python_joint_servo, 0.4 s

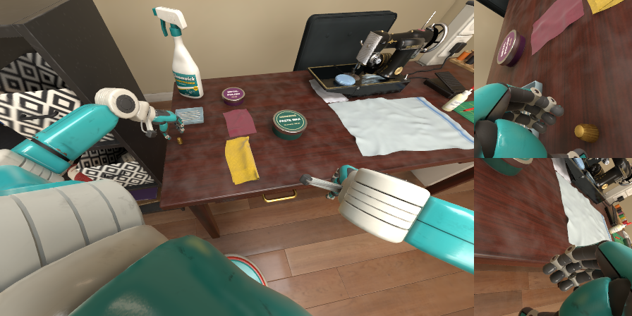R joints 90 33 -94 128 -142 92 -84, 345 -36 835, 9 0 -100, 100 0 9, 30, tips 10 11 82, 14 50 82, 3 51 83, -8 51 80, -18 53 72. L joints -36 63 46 100 83 -57 -22, 280 391 794, 0 0 -100, -99 14 0, 30, tips 10 -11 82, 14 -50 83, 3 -51 83, -8 -51 80, -19 -52 72. Torso joints 258. Camera 115 44 1138, 47 34 -81, 58 -81 0
right.servo_j([1.568, 0.583, -1.642, 2.238, -2.485, 1.599, -1.470])
right.gripper.move(0.030)
right.move_thumb(0.010, 0.011, 0.082)
right.move_index(0.014, 0.050, 0.082)
right.move_middle(0.003, 0.051, 0.083)
right.move_ring(-0.008, 0.051, 0.080)
right.move_little(-0.018, 0.053, 0.072)
left.servo_j([-0.626, 1.092, 0.796, 1.744, 1.456, -0.990, -0.376])
left.gripper.move(0.030)
left.move_thumb(0.010, -0.011, 0.082)
left.move_index(0.014, -0.050, 0.083)
left.move_middle(0.003, -0.051, 0.083)
left.move_ring(-0.008, -0.051, 0.080)
left.move_little(-0.019, -0.052, 0.072)
torso.move(0.258)

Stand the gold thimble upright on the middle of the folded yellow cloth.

right.move_index(0.014, 0.049, 0.082)
right.move_middle(0.003, 0.050, 0.083)
right.move_ring(-0.008, 0.050, 0.080)
left.servo_j([-0.570, 1.111, 0.632, 1.672, 1.459, -0.875, -0.410])
left.gripper.move(0.025)
left.move_thumb(0.010, -0.012, 0.082)
left.move_index(0.014, -0.049, 0.083)
left.move_middle(0.003, -0.049, 0.083)
left.move_little(-0.019, -0.051, 0.072)
